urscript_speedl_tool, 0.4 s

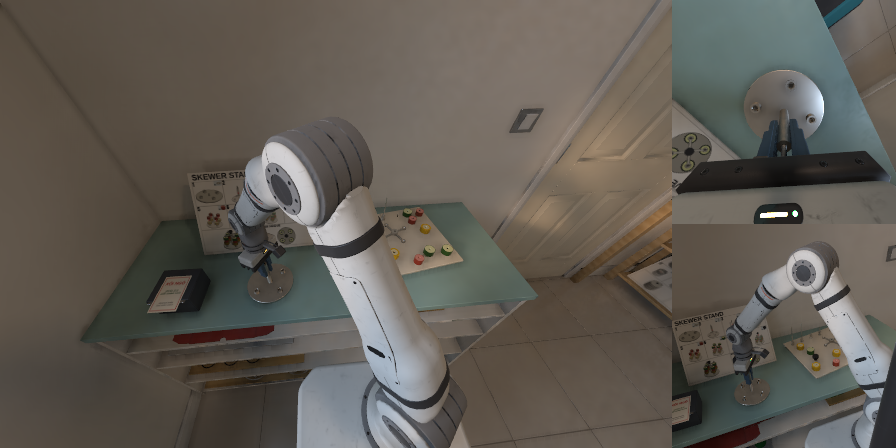R -221 597 414, 0 100 0, -42 0 -91, 15. Base. Camera 671, 0 69 73, 100 0 0

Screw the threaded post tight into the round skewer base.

speedl(in_tool([0.000, 0.000, 0.000, 0.00, 0.00, -0.74]), a=5)
rq_move(185)
set_base([0.000, 0.000, 0.000])
